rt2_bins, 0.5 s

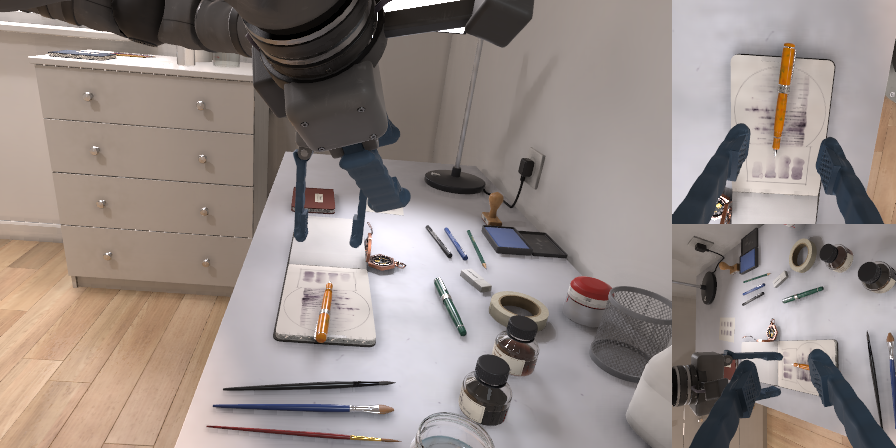R 702 -104 294, 38 68 -63, 12 -71 -70, 44. L 678 116 131, 0 -5 -100, -99 15 -1, 60. Camera 636 -484 400, 8 92 -39, 100 -5 8

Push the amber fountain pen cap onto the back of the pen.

0 128 128 128 128 128 128 165 128 128 138 128 128 128 132
